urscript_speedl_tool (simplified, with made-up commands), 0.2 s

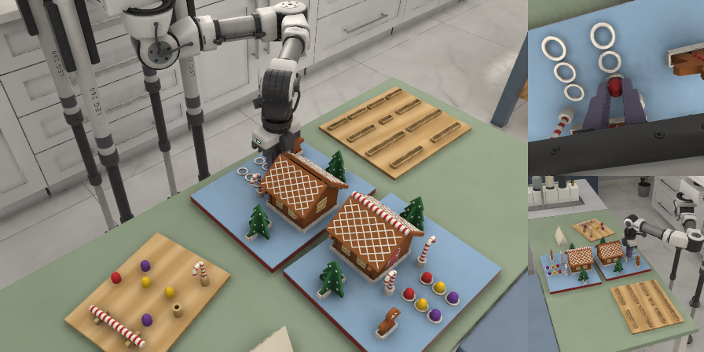R 27 738 822, 0 100 0, 74 0 68, 16. Base. Camera 781, 0 68 73, 100 0 0

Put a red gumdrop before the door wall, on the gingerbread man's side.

speedl(in_tool([0.003, -0.001, 0.023, 0.00, 0.00, 0.00]), a=5)
rq_move(255)
set_base([0.000, 0.000, 0.00])
